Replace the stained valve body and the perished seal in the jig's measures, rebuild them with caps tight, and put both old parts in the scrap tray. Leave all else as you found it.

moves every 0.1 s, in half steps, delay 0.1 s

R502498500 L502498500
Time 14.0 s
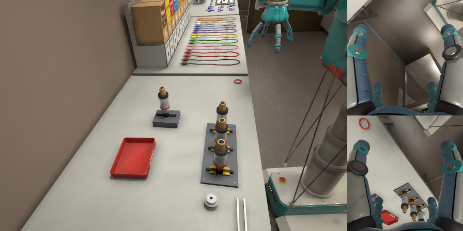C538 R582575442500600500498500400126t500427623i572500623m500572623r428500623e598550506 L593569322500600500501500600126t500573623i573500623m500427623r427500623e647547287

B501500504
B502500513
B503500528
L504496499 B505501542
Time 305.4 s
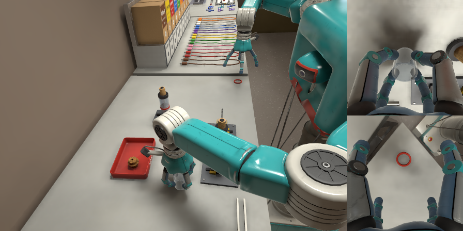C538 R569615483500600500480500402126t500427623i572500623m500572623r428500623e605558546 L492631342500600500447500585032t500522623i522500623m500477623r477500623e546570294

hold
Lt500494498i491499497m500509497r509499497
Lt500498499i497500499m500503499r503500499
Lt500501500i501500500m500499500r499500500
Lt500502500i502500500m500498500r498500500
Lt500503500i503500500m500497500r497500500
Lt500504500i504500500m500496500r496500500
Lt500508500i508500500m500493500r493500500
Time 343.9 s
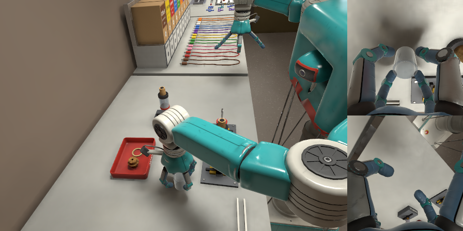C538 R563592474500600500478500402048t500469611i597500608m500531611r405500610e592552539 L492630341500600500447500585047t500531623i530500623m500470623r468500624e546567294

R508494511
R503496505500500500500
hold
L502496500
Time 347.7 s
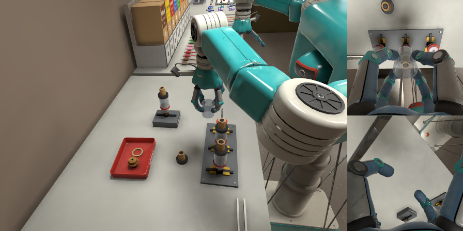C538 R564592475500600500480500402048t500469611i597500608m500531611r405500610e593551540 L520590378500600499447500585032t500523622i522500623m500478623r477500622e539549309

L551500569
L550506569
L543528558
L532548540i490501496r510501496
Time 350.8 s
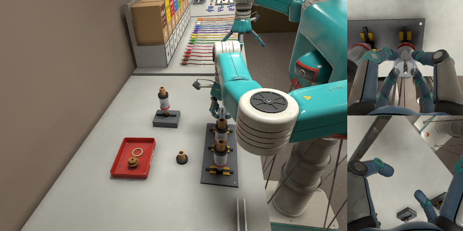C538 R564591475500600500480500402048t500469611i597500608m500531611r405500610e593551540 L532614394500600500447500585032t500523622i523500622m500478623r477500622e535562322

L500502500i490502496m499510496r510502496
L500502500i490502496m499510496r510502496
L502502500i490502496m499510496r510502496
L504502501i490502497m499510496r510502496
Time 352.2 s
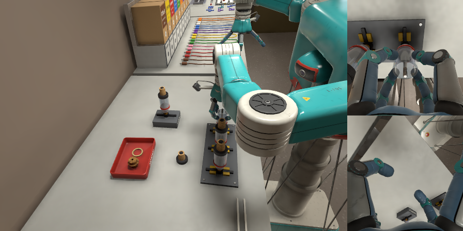C538 R564592475500600500480500402048t500469611i597500608m500531611r405500610e593552540 L532616394499600500447500585034t500524622i524500623m500476623r476500622e535563322

Lt500504500i504500500m500496500r496500500
Lt500507500i508500500m500492500r492500500
Lt500506501
Lt500505501m500494501r495500501
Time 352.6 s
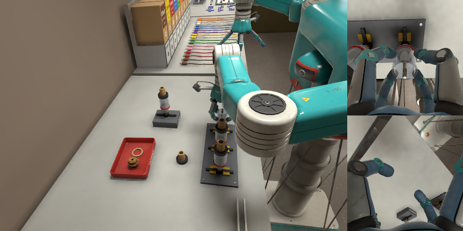C538 R564591475500600500480500402048t500469611i597500608m500531611r405500610e593551540 L532616394500600500447500585046t500530622i530500623m500471623r471500622e535563322

Lr497500501
hold
Lr499500500
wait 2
L502490498
L502482498
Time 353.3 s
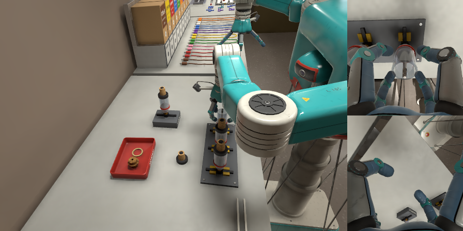C538 R564592475500600500480500402048t500469611i597500608m500531611r405500610e593551540 L532616394500600500447500585054t500533623i533500623m500466623r466500623e535563322

L502472498
L502464500
L500456500
L498450500
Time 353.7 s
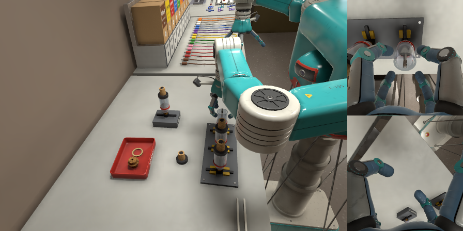C538 R564591475500600500480500402048t500469611i597500608m500531611r405500610e593551540 L532609394500600500447500585054t500533623i533500623m500466623r466500623e535559322

L491442492
L482438485500498500500
L472452475500486500500
L461470465500474500500
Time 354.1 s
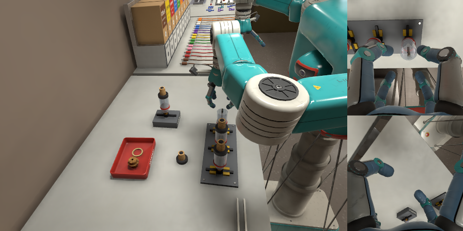C538 R564591475500600500480500402048t500469611i597500608m500531611r405500610e593551540 L528598391500600500443500582054t500533623i533500623m500466623r466500623e535553320

L454486460500468500500
L450492459500466500500
L446494459500466500500
L444494458500464500500
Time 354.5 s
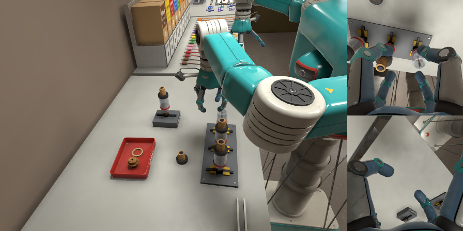C538 R564592475500600500480500402048t500469611i597500608m500531611r405500610e593551540 L517596382500600500425500566054t500533623i533500623m500466623r466500623e537552314

L446496459500464500500
L450498461500464502500
L450498461500466502500
L450498459500466500500
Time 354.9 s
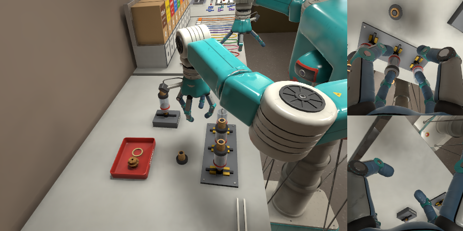C538 R564591475500600500480500402048t500469611i597500608m500531611r405500610e593551540 L505596374500600500410500544054t500533623i533500623m500466623r466500623e538552310

L452506460500464500500
L455518464498464500500
L466538474500466500500
L477554482500466502500
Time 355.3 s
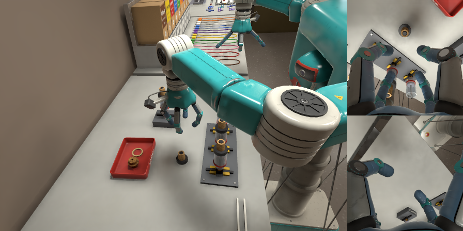C538 R564591475500600500480500402048t500469611i597500608m500531611r405500610e593551540 L495601367501600500402501519054t500533623i533500623m500466623r466500623e539555309

L489560492500464502500
L496560499500466502500e498522502
L500560502500472500500
L502560500500478500500
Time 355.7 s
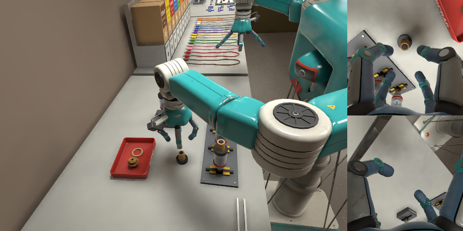C538 R564592475500600500480500402048t500469611i597500608m500531611r405500610e593552540 L493615366500600500400500494054t500533623i533500623m500466623r466500623e538560309

L504558499
L504550499
L502540498
L502532500
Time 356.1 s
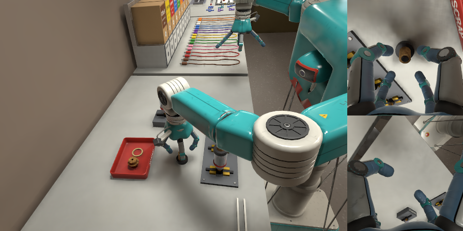C538 R564591475500600500480500402048t500469611i597500608m500531611r405500610e593552540 L494627365500600500401500489054t500533623i533500623m500466623r466500623e538566309

L502524500
L502514500
L502504500
hold
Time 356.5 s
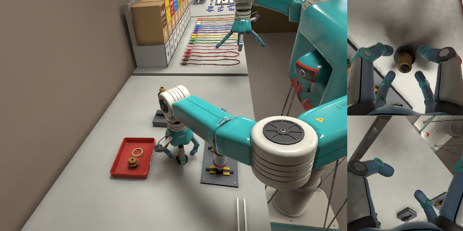C538 R564591475500600500480500402048t500469611i597500608m500531611r405500610e593552540 L494631365500600500401500490054t500533623i533500623m500466623r466500623e538568309

hold
L500500498
L500502498
L500506500
L502510500
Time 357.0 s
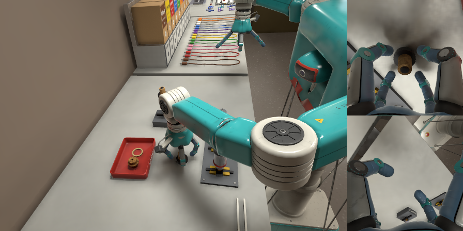C538 R564591475500600500480500402048t500469611i597500608m500531611r405500610e593552540 L494632365500600500401500490054t500533623i533500623m500466623r466500623e538569309

L502512498
L500510498
L500506500
L502502500
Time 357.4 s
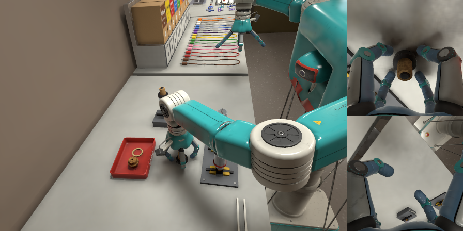C538 R564591475500600500480500402048t500469611i597500608m500531611r405500610e593552540 L493635365500600500401500490054t500533623i533500623m500466623r466500623e538570310

hold
hold
hold
Lt500491500i493500501m500509500r508500500
Lt500488500i489500501m500513500r512500500
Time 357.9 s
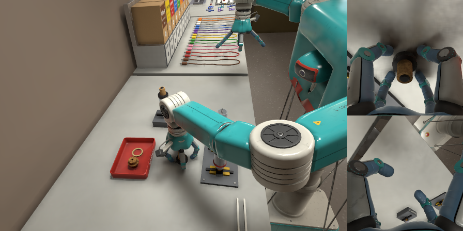C538 R564592475500600500480500402048t500469611i597500608m500531611r405500610e593552540 L494636365500600500401500490050t500531623i532500623m500468624r468500623e538571310

Lt500488500i488500500m500513500r512500500
Lt500497499i496500499m500505499r504500499
Lt500493497i490500496m500511495r510500496
Lt500487493i482500491m500520490r518500491
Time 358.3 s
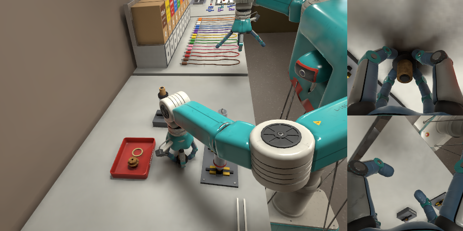C538 R564592475500600500480500402048t500469611i597500608m500531611r405500610e593552540 L494636365500600500401500490034t500524623i525500623m500476624r476500623e538571310

Lt500484492i478500489m500523488r521500489
Lr520500490
hold
hold
L502488500
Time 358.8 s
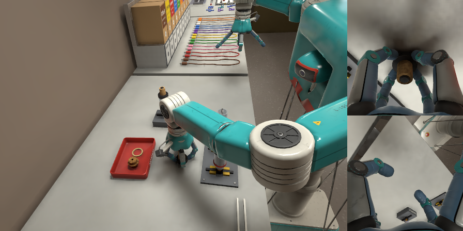C538 R564592475500600500480500402048t500469611i597500608m500531611r405500610e593552540 L494636365500600500401500490032t500523622i524500622m500477623r477500622e539571310

L504480501
L504468501
L502460498
L502450500
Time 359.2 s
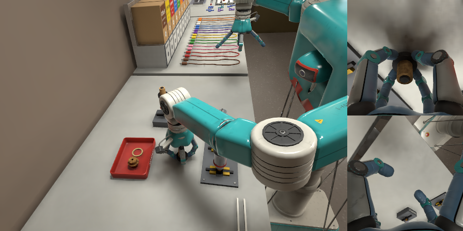C538 R564591475500600500480500402048t500469611i597500608m500531611r405500610e593552540 L494630365500600500401500490032t500523622i524500622m500477623r477500622e538568309

L501442504500498500500
L499430504500486500500
L498422502500474500500
L498420498500466500500
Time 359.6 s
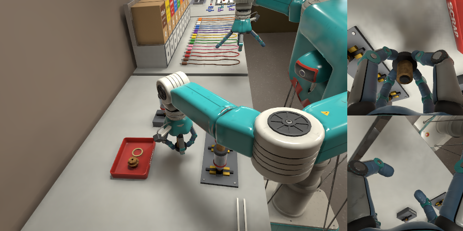C538 R564592475500600500480500402048t500469611i597500608m500531611r405500610e593552540 L493617366500600500402500480032t500523622i524500622m500477623r477500622e538561309

L503420496500464500500
L510420502500464500500
L517424509500464500500
L533442520500462500500
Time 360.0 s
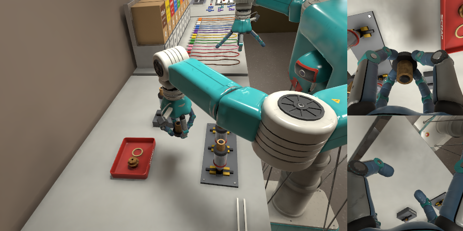C538 R564591475500600500480500402048t500469611i597500608m500531611r405500610e593552540 L495601366500600500411500454032t500523622i524500622m500477623r477500622e539553309

L549460532500462500500
L558476542500464498500
L559488546500464500500
L561494547500462500500
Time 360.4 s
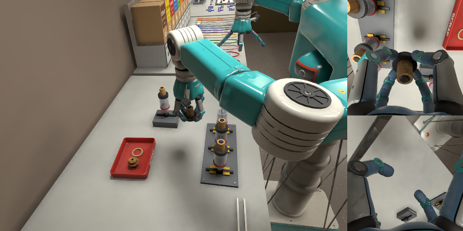C538 R564592475500600500480500402048t500469611i597500608m500531611r405500610e593552540 L506595375500600500427500432032t500523622i524500622m500477623r477500622e538550310

L561496547500462500500
L561496549500464498500
L563498549500464498500
L563500547500464500500
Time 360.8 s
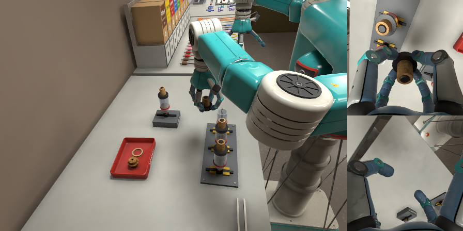C538 R564592475500600500480500402048t500469611i597500608m500531611r405500610e593552540 L519595385500600500448500414032t500523622i524500622m500477623r477500622e537549315

L564502543500468500500
L555508537500482500500
L542516529
L526526516
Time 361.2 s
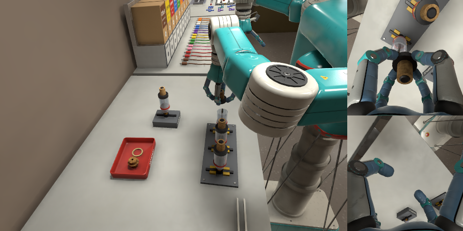C538 R564591475500600500480500402048t500469611i597500608m500531611r405500610e593552540 L531598393500600500461500408032t500523622i523500622m500477623r478500622e535549321

L513530504
L504524501
L500516500
hold
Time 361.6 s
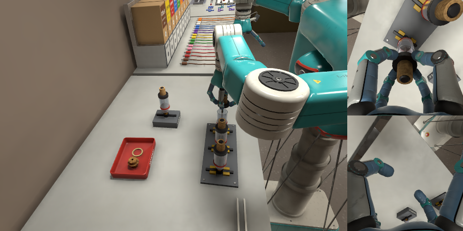C538 R564591475500600500480500402048t500469611i597500608m500531611r405500610e593552540 L532604394500600500461500408032t500523622i523500622m500477623r478500622e535552322

L502500498
Lm501522489r519501492
L502496498500498500500
hold
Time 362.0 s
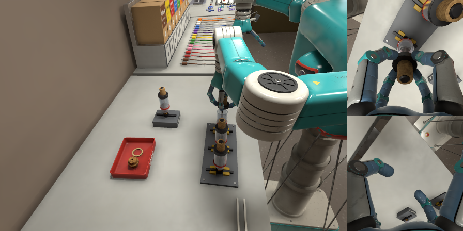C538 R564591475500600500480500402048t500469611i597500608m500531611r405500610e593552540 L532604394500600500462500408032t500523622i523500622m500477623r477500622e535553322

hold
L500498500
hold
L502500500
L502500500i480501491m501522489r519501491
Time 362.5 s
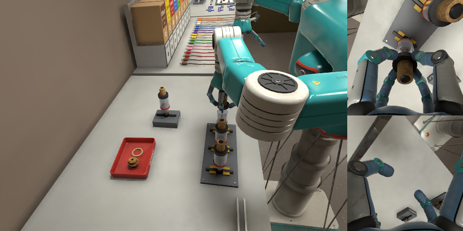C538 R564592475500600500480500402048t500469611i597500608m500531611r405500610e593552540 L532604394500600500462500408032t500523622i523500622m500477623r477500622e535553322

L502502500
L500502500
L500502500
L500502502
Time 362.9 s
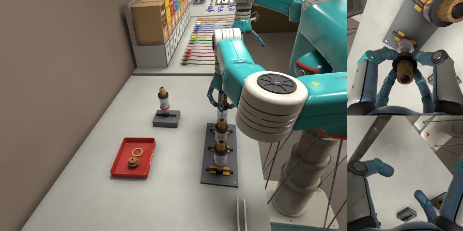C538 R564592475500600500480500402048t500469611i597500608m500531611r405500610e593552540 L532606394500600500462500408032t500523622i523500622m500477623r477500622e535554322

L500502500
L502500500
hold
hold
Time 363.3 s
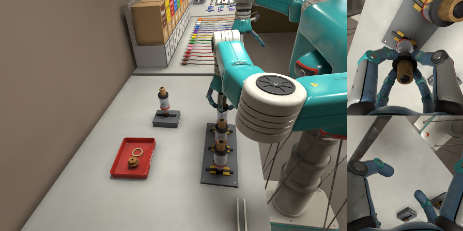C538 R564591475500600500480500402048t500469611i597500608m500531611r405500610e593552540 L531607394500600500462500408032t500523622i523500622m500477623r477500622e535554322

hold
L502498500
hold
L502502500
L502502498
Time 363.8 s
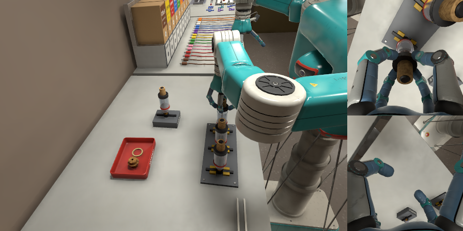C538 R564591475500600500480500402048t500469611i597500608m500531611r405500610e593552540 L532607394500600500462500408032t500523622i523500622m500477623r477500622e535554322

L502504498
L500502498
L502502498
L502502498
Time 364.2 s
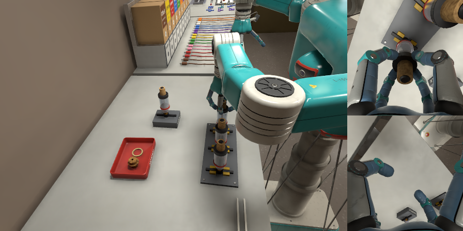C538 R564592475500600500480500402048t500469611i597500608m500531611r405500610e593552540 L532609394500600500462500408032t500523622i523500622m500477623r477500622e535555322

L502502498
L502500500
hold
L502500498
L502500498
hold
L502500500500502500500t500482491i477501489m501526486r523501488
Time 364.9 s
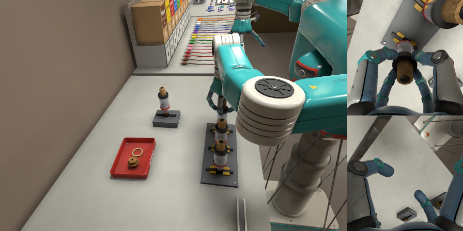C538 R564592475500600500480500402048t500469611i597500608m500531611r405500610e593552540 L531609394500600500462500408032t500522622i523500622m500477623r477500622e535555322

L502500500500512500500t500479488i473501485m501530482r527501485
L502500498500524500500t500478488i472501485m501530482r527501485
L504500499500538500500i472501485m501530482r527501485
L504500499500550500500i472501485m501530482r527501485
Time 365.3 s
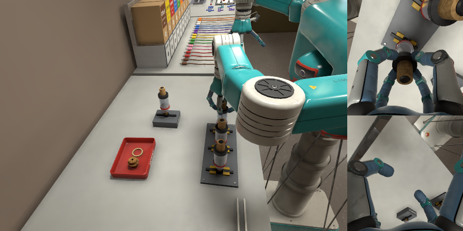C538 R564592475500600500480500402048t500469611i597500608m500531611r405500610e593552540 L531609394500600500451500413032t500522622i523500622m500477623r478500622e535556321

L502500500500564500500i472501485m501530482r527501485
L502500500498578500500i472501485m501530482r527501485
L502500500498594500500i472501485m501530482r527501485
L502500500500604500500i472501485m501530482r527501485
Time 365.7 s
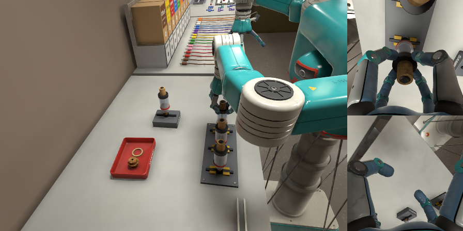C538 R564591475500600500480500402048t500469611i597500608m500531611r405500610e593552540 L531609394500600499415499448032t500522622i523500622m500477622r478500622e535556322

L502500498500610498500i472501485m501530482r527501485
L502500498500610500500i472501485m501530482r527501485e500500500
L502500500500610500500i472501485m501530482r527501485
L502500498500610500500i472501485m501530482r527501485
